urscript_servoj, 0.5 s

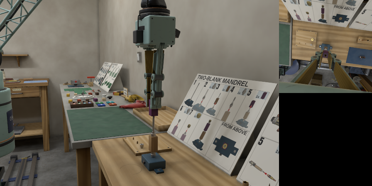R joints 51 55 57 0 68 -52, 668 -780 212, 0 0 -100, 1 -100 0, 21. Torso joints 176. Camera 394 -1458 346, 32 94 -15, 95 -32 0
servoj([0.8861, 0.9518, 1.0027, 0.0017, 1.1889, -0.9003])
rq_move(224)
set_torso([0.176])

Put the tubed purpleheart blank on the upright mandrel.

servoj([0.8867, 0.9587, 1.0188, 0.0017, 1.1659, -0.9009])
rq_move(238)
